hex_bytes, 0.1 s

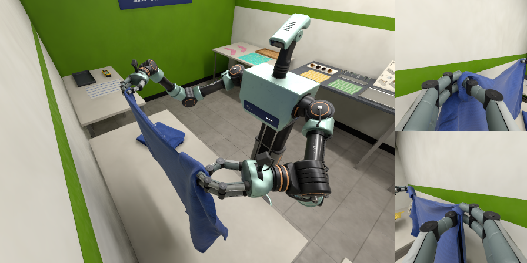R -284 362 649, -16 0 -99, -99 0 16, 0, tips 0 -5 146, 12 5 147, -12 4 147. L 15 351 240, -100 0 4, 4 0 100, 0, tips 0 7 146, 12 -6 148, -12 -6 147. Base. Camera 1895, 0 67 75, 100 0 0

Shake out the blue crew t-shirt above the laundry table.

7D685F8627D07FF800FED8008008008008008008008008007D87AE86882F7FF7FFFFF800800800800800800800800800800800800
